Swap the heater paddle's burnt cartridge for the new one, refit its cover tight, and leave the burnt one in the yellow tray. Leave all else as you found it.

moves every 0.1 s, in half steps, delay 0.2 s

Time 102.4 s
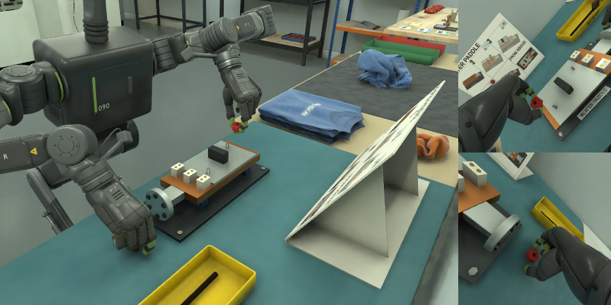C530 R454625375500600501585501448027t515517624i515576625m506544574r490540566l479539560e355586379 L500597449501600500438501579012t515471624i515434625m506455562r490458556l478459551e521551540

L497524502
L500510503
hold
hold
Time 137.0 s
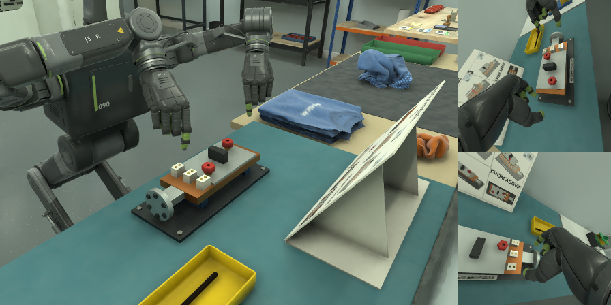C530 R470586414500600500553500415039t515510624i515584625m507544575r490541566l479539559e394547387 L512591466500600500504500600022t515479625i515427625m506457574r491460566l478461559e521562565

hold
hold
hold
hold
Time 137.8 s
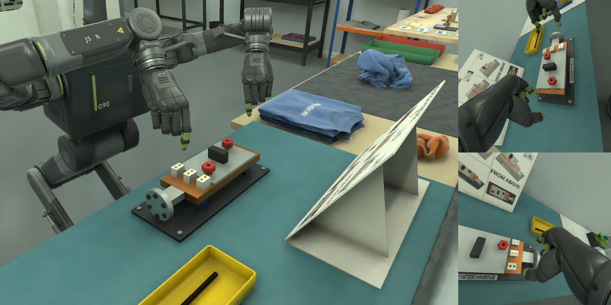C530 R470586414500600500553500416039t515510624i515584625m507544575r490541566l479539559e394547387 L512591466500600500504500600022t515479625i515427625m506457574r491460566l478461559e521562565

done
